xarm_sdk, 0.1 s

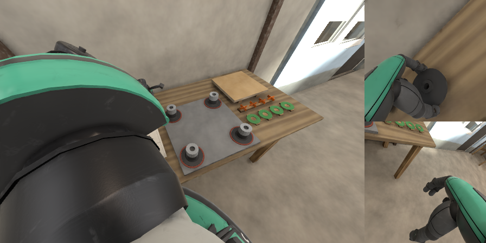R 401 -337 217, 1 1 -100, 91 42 1, 84, tips 15 -3 124, 24 96 125, 6 96 125, -10 40 66, -22 39 59. L 298 739 24, 0 0 -100, -44 -90 0, 77, tips 15 -4 124, 24 -97 127, 6 -95 125, -10 -42 56, -22 -42 51. Base. Head 52 48. Camera 73 62 590, 37 53 -76, 79 -61 -5
right.set_servo_cartesian([401.3, -336.8, 216.8, 179.6, -0.2, 114.6])
right.set_gripper_position(745)
right.move_thumb(14.7, -2.9, 124.1)
right.move_index(24.0, 96.2, 125.0)
right.move_middle(6.4, 96.3, 124.9)
right.move_ring(-9.7, 40.4, 66.1)
right.move_little(-21.5, 39.0, 59.1)
left.set_servo_cartesian([298.5, 738.7, 24.4, -180.0, -0.1, -26.0])
left.set_gripper_position(684)
left.move_thumb(15.1, -3.9, 124.4)
left.move_index(23.6, -97.0, 126.9)
left.move_middle(6.3, -95.4, 125.4)
left.move_ring(-10.0, -42.2, 55.9)
left.move_little(-21.8, -42.2, 50.8)
base.move(0.0, 0.0, 0.0)
head.move(52.1, 47.9)

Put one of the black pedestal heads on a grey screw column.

right.set_servo_cartesian([401.3, -337.0, 216.7, 179.6, -0.2, 114.6])
right.set_gripper_position(750)
right.move_thumb(14.6, -2.8, 124.1)
right.move_index(23.9, 96.3, 124.9)
right.move_middle(6.3, 97.0, 124.8)
right.move_ring(-9.8, 40.6, 65.3)
right.move_little(-21.3, 39.1, 58.7)
left.set_servo_cartesian([298.6, 738.8, 31.6, -180.0, -0.1, -26.3])
left.set_gripper_position(556)
left.move_thumb(14.5, -18.3, 123.8)
left.move_index(23.6, -96.3, 127.5)
left.move_middle(6.3, -85.3, 125.3)
left.move_ring(-10.1, -42.4, 55.8)
left.move_little(-21.4, -42.2, 50.7)
base.move(-0.2, 0.1, 0.0)
